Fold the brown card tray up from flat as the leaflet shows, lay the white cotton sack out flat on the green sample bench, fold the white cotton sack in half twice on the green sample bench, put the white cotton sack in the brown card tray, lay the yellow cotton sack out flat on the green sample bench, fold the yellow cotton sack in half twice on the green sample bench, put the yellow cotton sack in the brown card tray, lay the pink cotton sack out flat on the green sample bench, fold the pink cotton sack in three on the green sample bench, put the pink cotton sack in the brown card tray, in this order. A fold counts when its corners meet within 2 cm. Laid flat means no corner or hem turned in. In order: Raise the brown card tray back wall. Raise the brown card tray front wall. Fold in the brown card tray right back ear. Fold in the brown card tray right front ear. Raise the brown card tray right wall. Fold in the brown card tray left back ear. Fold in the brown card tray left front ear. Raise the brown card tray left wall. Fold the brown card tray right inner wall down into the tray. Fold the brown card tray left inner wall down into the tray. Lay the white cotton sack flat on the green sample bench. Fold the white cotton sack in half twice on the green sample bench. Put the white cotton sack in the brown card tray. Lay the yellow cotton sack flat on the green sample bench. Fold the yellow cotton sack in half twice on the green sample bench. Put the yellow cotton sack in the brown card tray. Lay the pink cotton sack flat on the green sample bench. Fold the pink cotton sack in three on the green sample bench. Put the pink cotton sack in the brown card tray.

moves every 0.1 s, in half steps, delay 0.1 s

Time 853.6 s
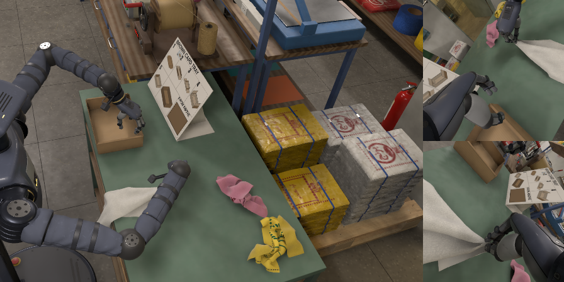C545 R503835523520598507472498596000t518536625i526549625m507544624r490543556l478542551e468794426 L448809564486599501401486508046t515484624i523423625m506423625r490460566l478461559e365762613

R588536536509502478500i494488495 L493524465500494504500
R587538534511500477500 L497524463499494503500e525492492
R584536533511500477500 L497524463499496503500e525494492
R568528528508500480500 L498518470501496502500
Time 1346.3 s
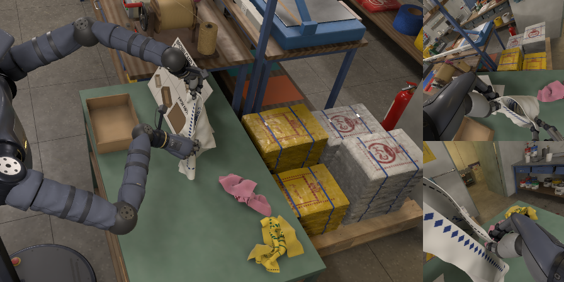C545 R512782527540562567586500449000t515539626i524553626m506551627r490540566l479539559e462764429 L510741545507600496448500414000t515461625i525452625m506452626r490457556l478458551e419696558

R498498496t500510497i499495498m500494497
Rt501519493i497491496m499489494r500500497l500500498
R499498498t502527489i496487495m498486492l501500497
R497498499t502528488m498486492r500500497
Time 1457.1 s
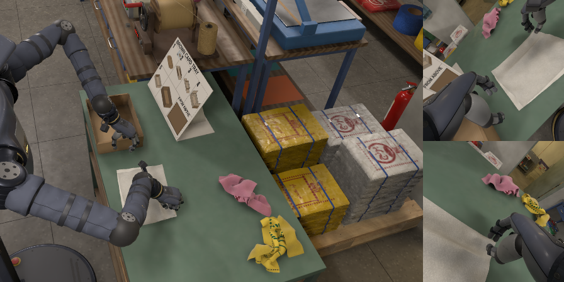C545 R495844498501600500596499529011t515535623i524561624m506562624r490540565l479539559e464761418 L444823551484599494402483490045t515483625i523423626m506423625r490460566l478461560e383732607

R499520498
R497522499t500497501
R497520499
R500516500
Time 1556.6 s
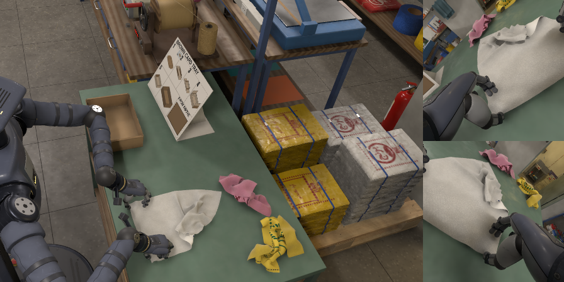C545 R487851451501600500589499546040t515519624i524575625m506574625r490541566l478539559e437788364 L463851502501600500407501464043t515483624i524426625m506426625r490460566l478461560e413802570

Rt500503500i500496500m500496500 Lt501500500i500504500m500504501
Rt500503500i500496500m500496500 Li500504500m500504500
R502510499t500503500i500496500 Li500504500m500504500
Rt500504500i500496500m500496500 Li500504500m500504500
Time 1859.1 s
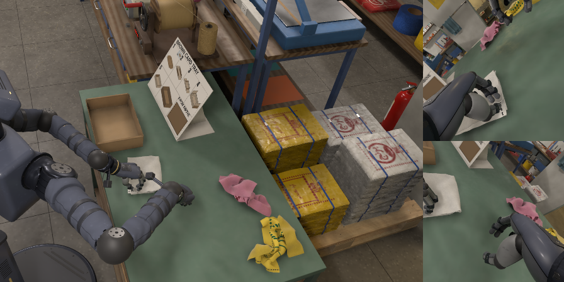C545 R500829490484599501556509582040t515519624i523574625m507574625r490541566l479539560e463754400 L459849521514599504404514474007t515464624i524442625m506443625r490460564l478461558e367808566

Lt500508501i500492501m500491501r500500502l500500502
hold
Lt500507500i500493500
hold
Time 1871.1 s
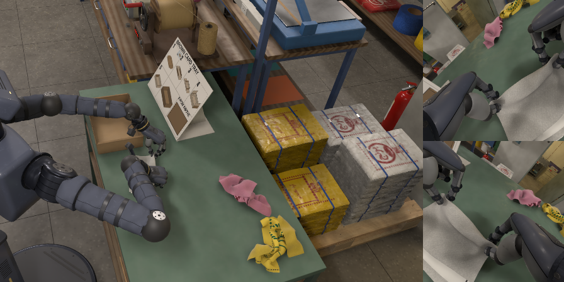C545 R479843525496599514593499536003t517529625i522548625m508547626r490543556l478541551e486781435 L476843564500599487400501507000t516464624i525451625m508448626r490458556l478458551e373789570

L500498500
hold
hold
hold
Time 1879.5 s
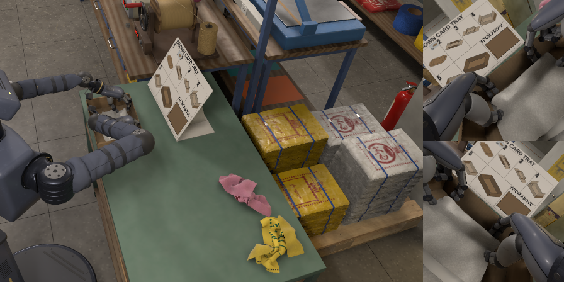C545 R444848598521595522576470557035t514522624i523572625m506572625r490541566l479539560e466779519 L430847635531595497406530485035t515478625i524428626m507428625r490460566l479461560e326800594

R492454493495500512500e512468492 L488452499497500511500
R480436488494500519500t500502500m500499500e514464488 L476438497494500519500
R465438475489500523500t501507499e513466486 L458438492493500526500e493466513
R447452466486500525500e508474494 L438452489492500529500e466444517
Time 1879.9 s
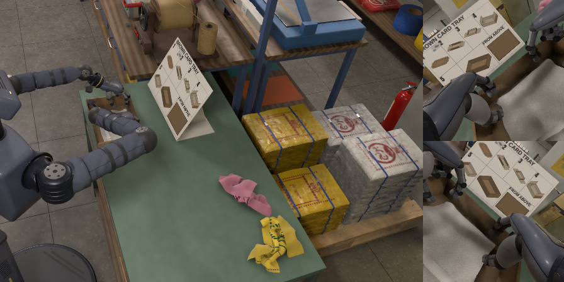C545 R441839596512598518579479558044t514514625i523572625m506574626r490541566l479539560e469774517 L427839634522597494404521484036t515478625i524428626m507428625r490460566l479461560e324793596

R444468466487500522500t500505500m500499500 L434470489493498526500e458440519
R452478473489500517500 L443478493495498521500e468460512
R471484483492500511500 L466486495496500513500
R489494492 L487494497
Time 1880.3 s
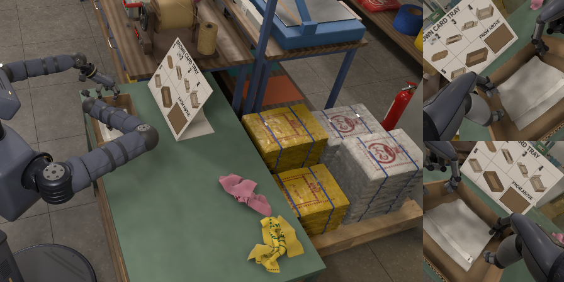C545 R430831589496599509581498559036t515521624i523572625m506572626r490541566l479539560e470770516 L414831632504599490402503482036t515478625i524428626m507428625r490460566l479461560e317783599

hold
hold
hold
hold
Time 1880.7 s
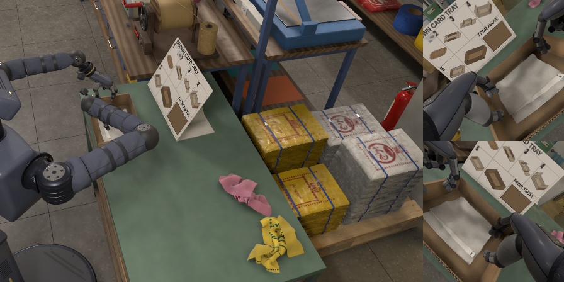C545 R428830588494600508581500559035t515522625i523572625m506572626r490541566l479539560e470769516 L412830632502599489402500483036t515478625i524428626m507428625r490460566l479461560e316782600

R492518502504500495500 L495518491502502495500
R483540506507500492500 L492540484502502490500
R475558508510500488500 L489558479502502486500
R475564508512500487500 L487564480503502483500
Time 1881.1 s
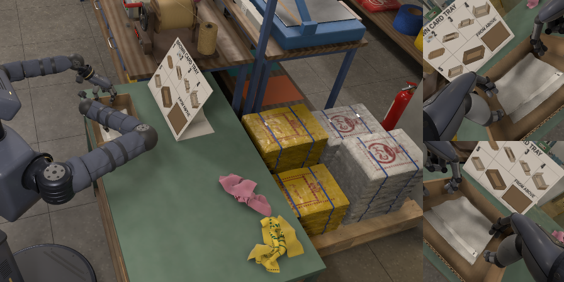C545 R427834589497599510581496559035t515522625i523572625m506572626r490541566l479539560e468772518 L411834630505599490401503483036t515478625i524428626m507428625r490460566l479461560e313785599

R485554505e478528518 L490556485501502488500
R495536503 L497538495
R500522500502500499500 L502522499
R501516497 L502516499
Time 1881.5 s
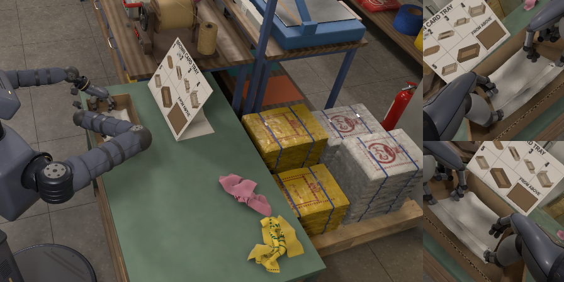C545 R423846591503599515580489558035t515522625i523572625m506572626r490541566l479539560e464778521 L410845627513599491402512485036t515478625i524428626m507428625r490460566l479461560e308793597

R500508500
R500502500 L499502498
hold
hold
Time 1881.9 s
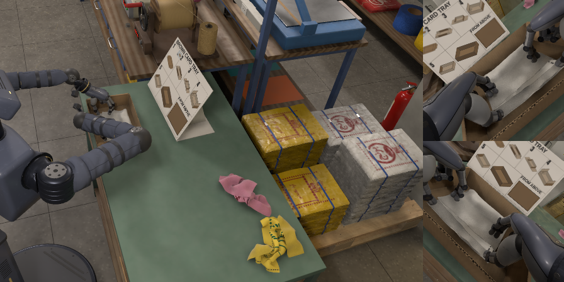C545 R423848590503599516580488558035t515522625i523572625m506572626r490541566l479539560e463780522 L410848627513599491402511485036t515478625i524428626m507428625r490460566l479461560e308794597

hold
L500500500
R500502500 L500502500
R500506500 L500508500
R500508500 L500508500
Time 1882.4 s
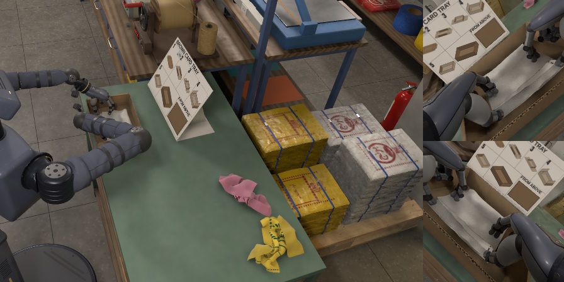C545 R424848590503599516580488558035t515522625i523572625m506572626r490541566l479539560e463780521 L410848627513599491402511485036t515478625i524428626m507428625r490460566l479461560e308794597

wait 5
L502500499
hold
Rt500499499
hold
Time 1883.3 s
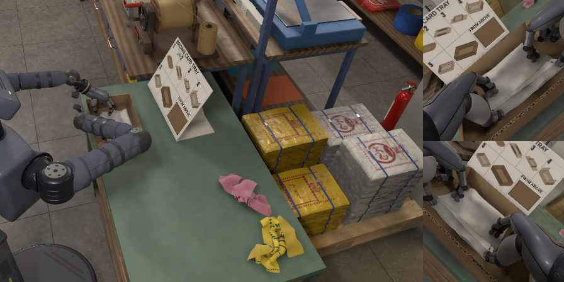C545 R424849590503599516580488558035t515522624i523572625m506572626r490541566l479539560e463780521 L410849627513599491402511485036t515478625i524428626m507428625r490460566l479461560e309795597

Lt500500499
hold
R499502498t501500500 L500502500
R499504498m500498499 L500504500
R500506500t501506500i500497500m500495499r500500499l500500499
Rt501512498i500494499m500493498r500500497l501500497
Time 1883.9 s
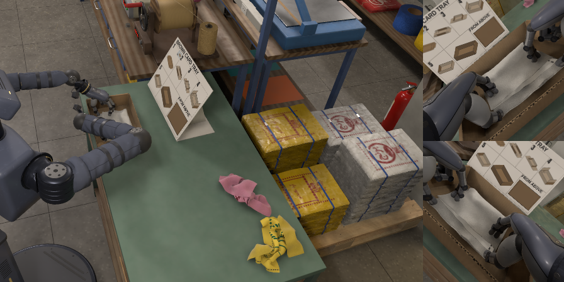C545 R423849590503599516580488558034t515522623i523571625m506571625r490541566l479539560e463780521 L410849627513599491402511485036t515478624i524428626m507428625r490460566l479461560e309795597

Rt501514498i499493499m500493498
Rt500508499i500495499r500500497l501501497 L500502500t500500501
Rt499501500i500498500m500498500r500500497l501501497
Rt499497501m500499501
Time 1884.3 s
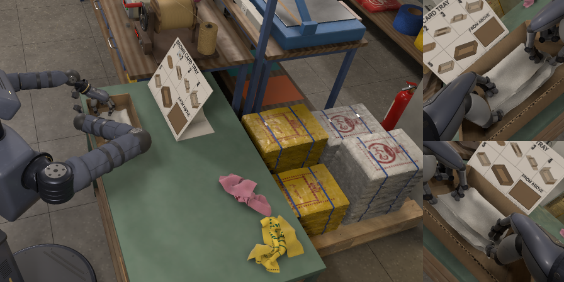C545 R423850590503599516580488558016t516534622i523565624m506565623r490541563l479539557e463781521 L410849627513599491402511485035t515478624i524428626m507428625r490460566l479461560e309795597

Rt499496501r500500497l500500498
Rr499501498l499501499
Rt499497501m500500501r499501500
Rt499497501i500501501r500500502l500500501 Lt500501500
Rt499497501r500500503l501499502
Rl501499503
R500502500499500503500i500499500r500500502
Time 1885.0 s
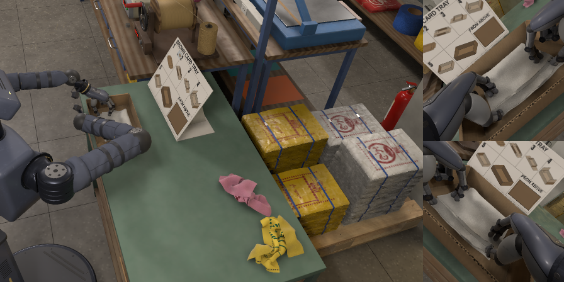C545 R424850590503599516580488558019t516531623i523565625m506564625r490541561l478540555e463781522 L410849627513599491402511485035t515478625i524428626m507428625r490460566l479461560e309795597

R500502500498500505500 L500502500499500503500
R500502500497500511500r500500502l500500501 L500502500496500506500
R500500500494500514500 L503500501496500509500t500502500
R502500499493500517500 L500498500497500511500
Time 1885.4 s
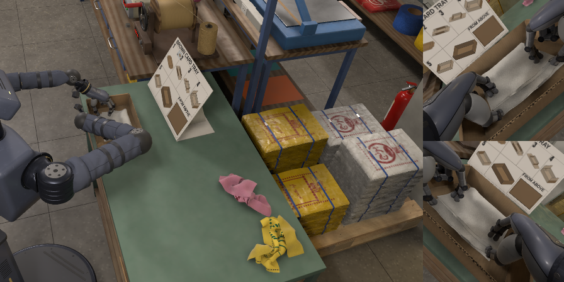C545 R423849590499599515581492558020t515530624i523564625m506564625r490541563l479539557e464781521 L410849627511599490402509485035t515478625i524428626m507428625r490460566l479461560e310795597

R500500500493500517500 L500498500497500511500
R497500499496500513500 L497498499497500508500
R492502497497500508500l500500501 L494500496498500505500t500499500
R489502497t500496500i500505500m500505500r500500502l500500502 L489500497e493490504
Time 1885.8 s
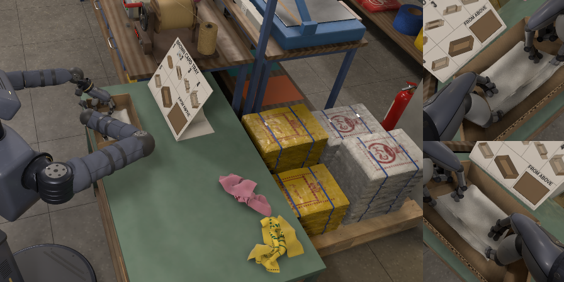C545 R423849590489599511581503558021t515529624i523564625m506564625r490541564l479539558e467781518 L410849627503599487401501485037t515479625i524428626m507428625r490460566l479461560e313793597

R488502495t500493500i500507500m500509500 L487500496
R488502495m500510500r500499501e497496504 L489500497
R492502497m500508501 L492500497
R495502498 L495500498
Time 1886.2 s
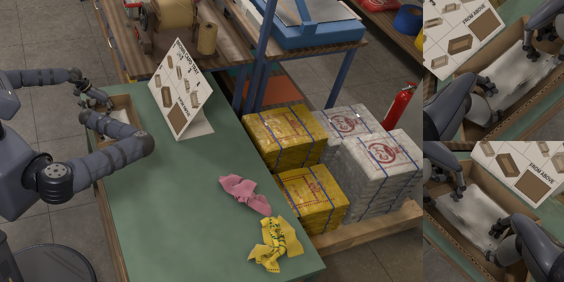C545 R421849589487599510581504558033t515523624i523570625m506571624r490541566l478539560e466781518 L407849626502599487401500484036t515478625i524428626m507428625r490460566l479461560e311792598

hold
Rm501503502
Rm501502502
hold
Rm500501502
R501500502
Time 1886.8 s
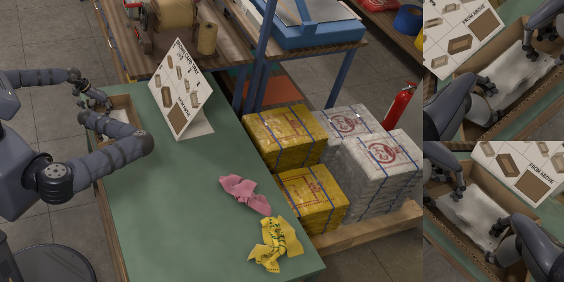C545 R420849589488599510581504558036t515522624i523571625m507574625r490540566l478539560e466781519 L407849625502599487401500485036t515478625i524428626m507428625r490460566l479461560e310792598

R501492502499498498500
R502490504499498494500m500501501
R503496505499500489500
R506502504499500485500m500498499
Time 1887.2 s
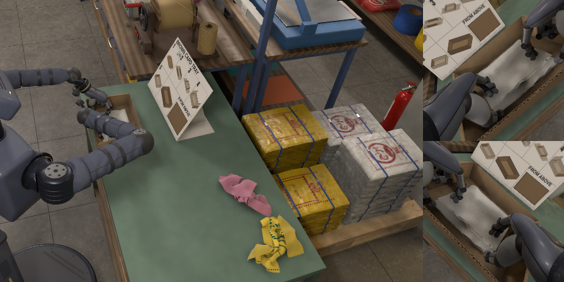C545 R421847589491599509581502559036t515522624i523571625m506574627r490540566l478539560e466780519 L407849626502599487401500484036t515478625i524428626m507428625r490460566l479461560e310792598

R506504504501500484500
R505506504501500488500m500498499
R501510502499500494500
R500512500 Lm499500500
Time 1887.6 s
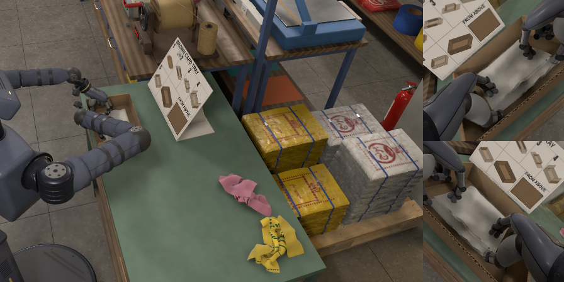C545 R422849590500600509581494559035t515522624i523571625m506572626r490540566l478539560e463779522 L407849626502599487401500485036t515478625i524428626m507428625r490460566l479461560e310792598

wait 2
Rt500500501
Ri498491500m498489500
Lm501500500
Ri498491500
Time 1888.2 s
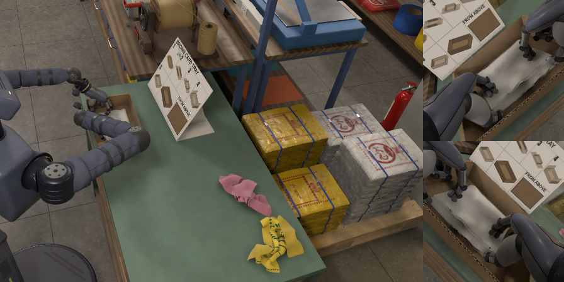C545 R422849590501600509581494559033t515522625i523569625m506570626r490540566l478539560e462780523 L407849625502599487401500485036t515478625i524428626m506428625r490460566l479461560e310792598

hold
hold
hold
hold
Lm500501500
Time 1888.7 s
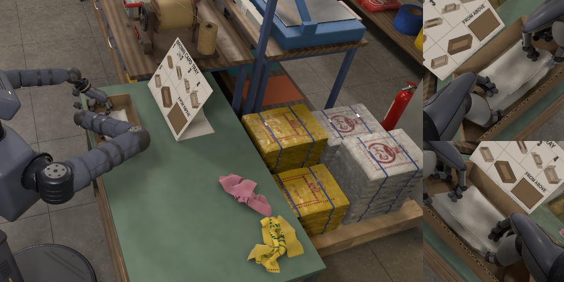C545 R422849590501600509581494559025t515521625i521561625m504563626r490540566l478539560e462780523 L407849625502599487401500485035t515478625i524428626m507428625r490460566l479461560e310792598

hold
hold
Ri500495500m500494500 Lm499501499
hold
hold
Lm500499501
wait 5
R502504499495500512500
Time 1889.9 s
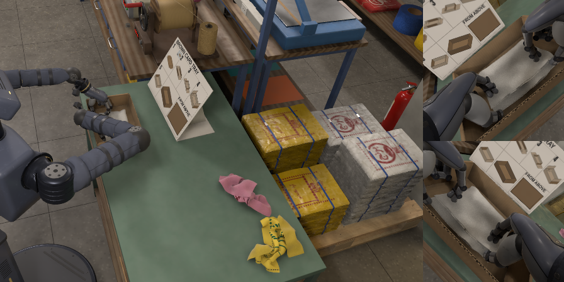C545 R422849590501600509581494559021t515521625i521556625m504558626r490540566l478539560e462780523 L406849625502599487401500484035t515478625i524428626m506429625r490460566l479461560e310792598

R504502498491500522500
R504502500489500528500e523498479 Lm501499500
R504502500489500528500
R502498499492500524500 L500496500
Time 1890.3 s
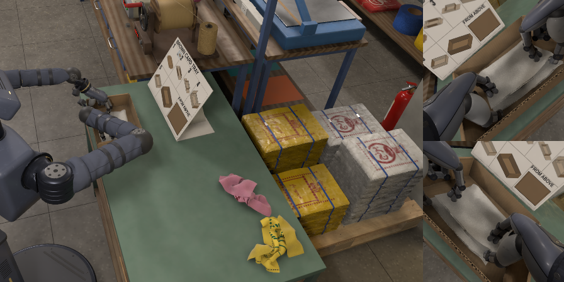C545 R423849590489599504581507559020t515521625i521556625m505557625r490540566l478539560e465780520 L407849625502599487401500485035t515478625i524428626m506428625r490460566l479461560e310792598

R502492499494500519500 L501490502
R504478495497500508500 L503476505499500503500
R506462490503500496500 L504462512500500504500m499500500
R508444480509500487500 L508444521500498509500
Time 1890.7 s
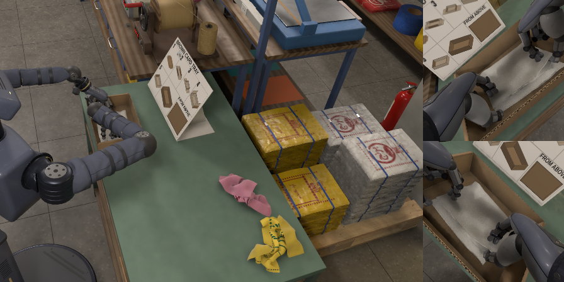C545 R423847590476597500579519558020t515521625i521556625m504557625r490540566l478539560e469779516 L407847626501599486401499484036t515478625i524428626m507428625r490460566l479461560e310790598

R511438474511502481500e510458493 L509436527501496511500
R496516506496500506500e494510505 L498516492501502497500
L492546479
L492530493
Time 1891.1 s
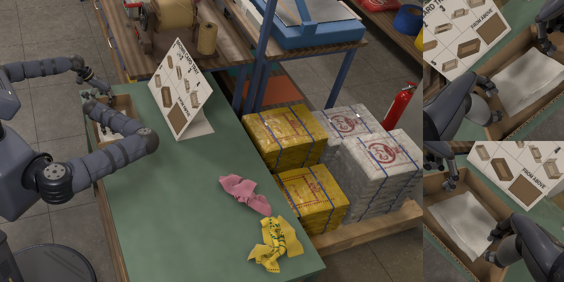C545 R424840588481598503580513559020t515521625i521556625m504557625r490540566l478539560e470775515 L408839628499599487401496484036t515478625i524428626m506428625r490460566l479461560e313787599

hold
hold
R508470485505502488500 L506468508500498504500
R512446476510502479500 L510444520500496509500
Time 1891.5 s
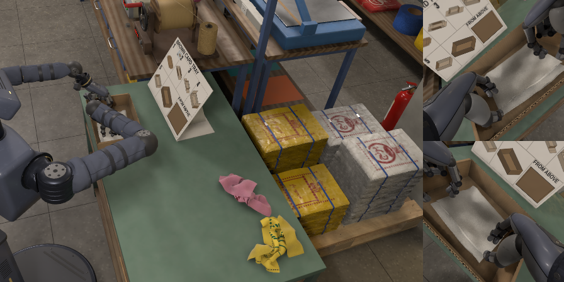C545 R423843589478598501579517559020t515521625i521556625m504557625r490540566l478539560e469777516 L407843627500599487401498485036t515478625i524428626m506428625r490460566l479461560e312789599

R510458484508500485500 L507456514501496506500
R504486494 L502486504
R499500498500500500500
hold
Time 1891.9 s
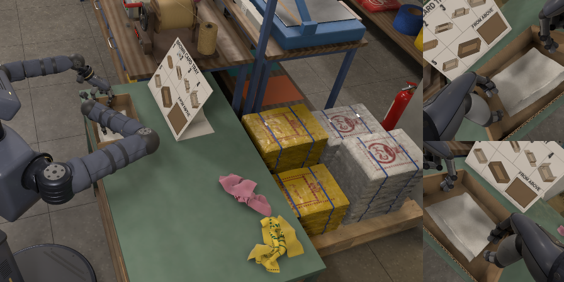C545 R426835586488599506581506559020t515521625i521556625m504557625r490540566l478539560e471773515 L408835630496599487402494482036t515478625i524428626m506428625r490460566l479461560e315784599

hold
R500500500
R512502505499502503500 L513502500499502503500
R529508517498502510500 L534508501496502506500
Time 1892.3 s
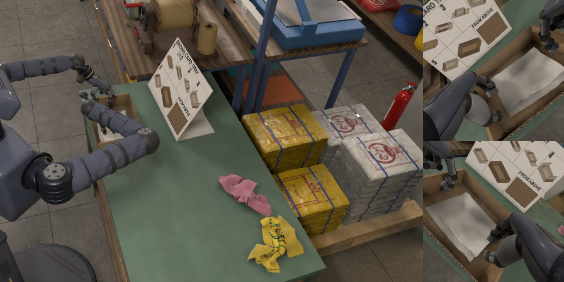C545 R425835586488599506581506559020t515521625i521556625m504557625r490540566l478539560e471773515 L408835630496599487402494482036t515478625i524428626m506428625r490460566l479461560e315784599

R547514526497504515500 L553512502494502510500
R558518531496504518500e518506477 L564516503491504513500
R561520532495504521500 L569516503491504513500
R546522524497504517500 L551522499495504512500
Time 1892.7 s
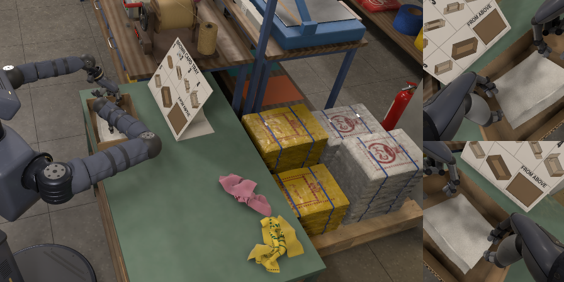C545 R434838591478598504581516556020t515521625i521556625m504557625r490540566l478539560e474775511 L418838631489598482402486485036t515478625i524428626m506428625r490460566l479461560e332784597

R524526512498502510500 L528526497497502508500
R505524504 L506526499
R491520500 L493522499
R487516497 L487518497
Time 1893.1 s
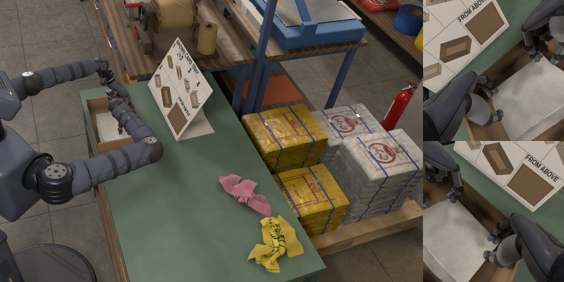C545 R440843594470595503580524555020t515521625i521556625m504557625r490540566l478539560e475778509 L425843630482596479403479488036t515478625i524428626m506428625r490460566l479461560e348784591

R489514497 L489514497
R490512494 L489510497
R490508494 L488506495
R491504496 L491504496
